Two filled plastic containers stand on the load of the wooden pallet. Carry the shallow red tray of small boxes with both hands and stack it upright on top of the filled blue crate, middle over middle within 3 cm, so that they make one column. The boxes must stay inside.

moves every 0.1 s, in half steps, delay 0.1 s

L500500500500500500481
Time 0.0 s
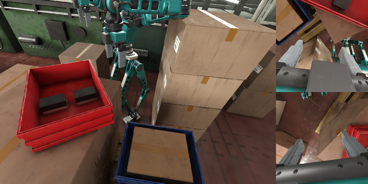C541 R423557464500600500561500421094e381515523 L478570380500600500439500579094e545518412

L497502490498500502500
L493506471498502504500
L487510447493504509500
L481516424489506515500
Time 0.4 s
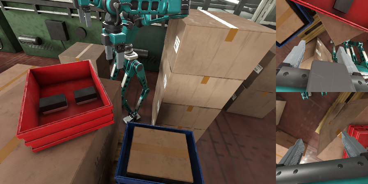C541 R423557464500600500561500421094e381515523 L477571373496600497440500580075e543518411

L477518405484510523500
L470520389479512528500
L467522380479514532500
L467522380479514532500
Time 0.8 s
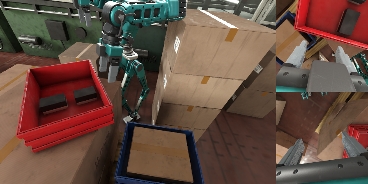C541 R423557464500600500561500421094e381515523 L471576350476596486447499585075e538521407

L472522389481512528500
L475522401486508523500
L481526428491504515500
L490530459493502507500
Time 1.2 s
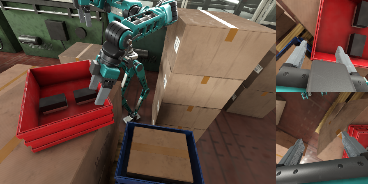C541 R423557464500600500561500421094e381515523 L465581329460589479453499588075e528525402

L496524482
hold
L500502498
hold
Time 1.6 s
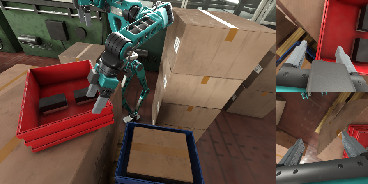C541 R423557464500600500561500421094e381515523 L465584327459588478453500588075e526526401

hold
L500500500
R500500500500500500481 L500504500500500500460
L500524500500500500460
L500546500500500500460
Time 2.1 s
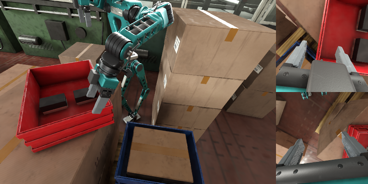C541 R423557464500600500561500421094e381515523 L465585327459588478453500588075e526527401

L500564500502500500460
R498502500 L500568500500500500460
R492506495502504496500 L500554500500500500460
R487510491507508493500 L500534502500500500460
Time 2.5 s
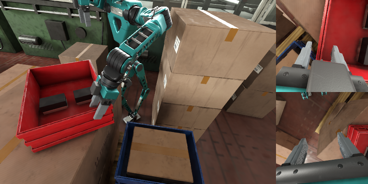C541 R423557464500600500561500421075e380516523 L465599327459588478453500588042e524532400

R481514488509514487500 L500516500500500500463
R479518486510518483500
R477518484512522479500
R477516484512522477500 L500500504
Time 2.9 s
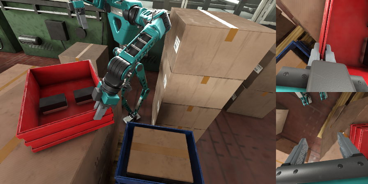C541 R418560461512599507551500414075e379521521 L465602327459588478453500588008e524533400

R481516484512522477500 L499500516500496500500
R481514486510524477500 L499500532500490500500
R483514486510524475500 L502500548500486500500
R483512484508524475500 L503500558500482500500
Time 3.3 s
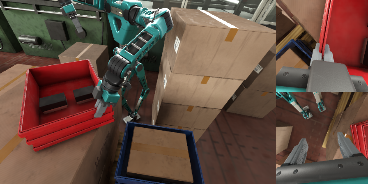C541 R414564457532594512535500406075e378528520 L465602331460589476449500586008e530530402

R485512485506524474500 L502500568500478500500
R483512484506524474500 L501500576500474500500
R483512484504524474500 L501500578500474502500e542486522
R484510482502524474500 L501500578500476502500e534490519
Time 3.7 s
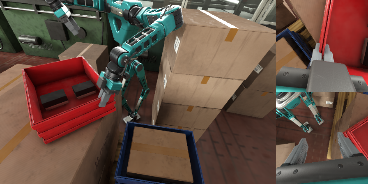C541 R411566454552585509517500401075e376535521 L466602347465588470436501577008e541527407

R484510482502524474500 L501500578500476500500
R484510482500524474500 L503500579500476500500
R482510482498524474500 L505500577502476500500
R482510480498524474500 L505500579502476500500
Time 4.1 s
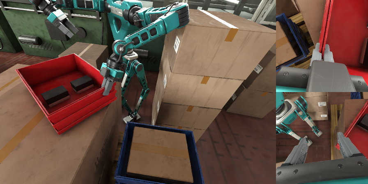C541 R407569450569573499499500400075e374542523 L467602364470588463423500564008e546525410

R480512478498524474500 L505500579502474500500
R480514478496522474500 L505500579502474498500
R478518480494524473500 L505500577502476498500
R478524480494524475500 L505500577502478498500
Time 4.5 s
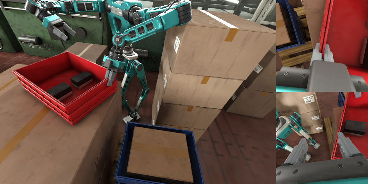C541 R403571445581557484481500402075e373550526 L467602381476588458413500549008e547524411

R482528482492522477500 L507500573502478498500e491508491
R485534485494518481500 L506500563502482498500e485506489
R491536491497510490500 L504500549502486498500e485500489
R496532496498504496500 L503500534504490500500e486494495
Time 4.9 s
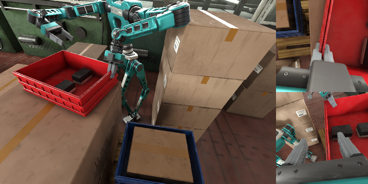C541 R399578441585543470466500406075e373558529 L468602396483588455407500536008e545526409

R500520498 L502500518e492494499
Le496496502
hold
hold
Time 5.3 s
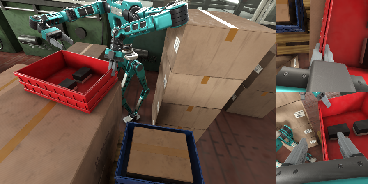C541 R398582441585542469465500406075e373560529 L469602399484588455406500533008e543525409

L500500502502498498540
L500500502502498498540
L500500502502498500540
L502500500502500500540
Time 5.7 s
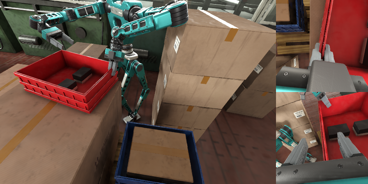C541 R398582441585542469466500406075e373560529 L468602399484588455406500533020e543525409

L502500500502500498540
L500500500500500498540
L498500500500500500533
L500500500
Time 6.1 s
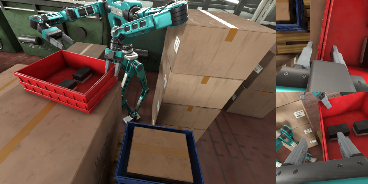C541 R398582441585542469466500406075e373560529 L469602399485588456406500533053e543524409

hold
hold
L498500496
L493500485504500498500
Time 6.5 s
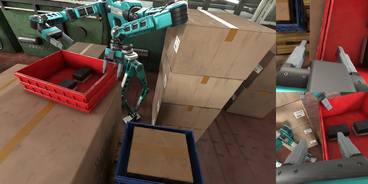C541 R398582441585542469466500406075e373560529 L469602399484588456406500533075e543525409

L489498469511500495500
L484498450521500492500
L480500438531500489500
L477500428541500486500
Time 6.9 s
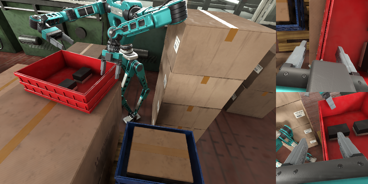C541 R398582441585542469466500406075e373560529 L466602391489594467406500533075e538520408

L473502423546500482500
L471506427543502486500
L470508429539502488500
L474510429531500491500
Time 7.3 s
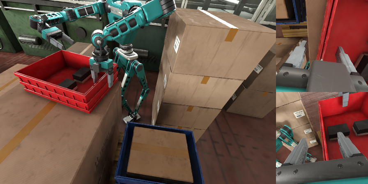C541 R398582441585542469465500406075e373560529 L460603374501600499406501534075e518518402

L472512429518500496500
L476512436506500499500
L484510450
L491506469e466510499
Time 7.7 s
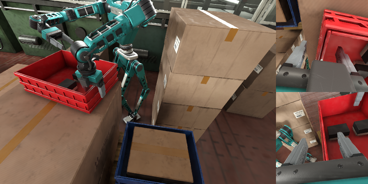C541 R398582441585542469465500406075e373560529 L454606360504599512406500534075e502526400

L495500486e482500500
Le496498500
L502500498500500500500
hold
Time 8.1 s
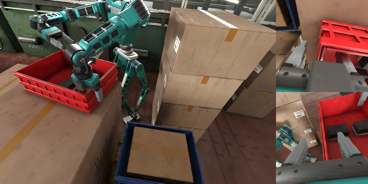C541 R398582441585542469466500406075e373560529 L453606358504599511406500534075e500526400

hold
R500516500500500500460 L502502500500500500460
R500532500500500500460 L502504500500500500460
R500546498500500500460 L502506500500500500460
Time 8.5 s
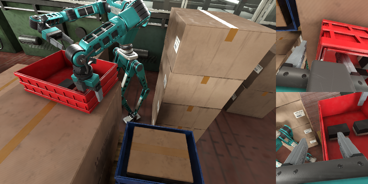C541 R398584441585542469466500406068e373561528 L453606357504599512406500534075e500526400

R500550498500498500460 L500506500500500500460e494496501
R500540500500500500460 L502506498500500500460e494494503
R500528500500500500460 L500502498500500500460
R500514502500500500463 L500500500500500500460
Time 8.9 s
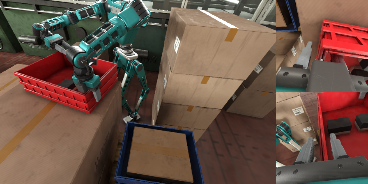C541 R398593441585542469466500406032e375565527 L454608357504599512406500534039e499526400

R500504500 L498500502500500500465
hold
L500500500
hold
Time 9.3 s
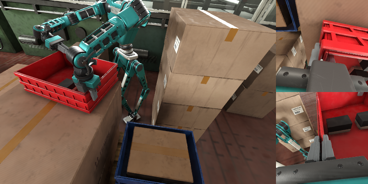C541 R398594441585542469466500406008e375565527 L454608357504599512406500534008e499526400

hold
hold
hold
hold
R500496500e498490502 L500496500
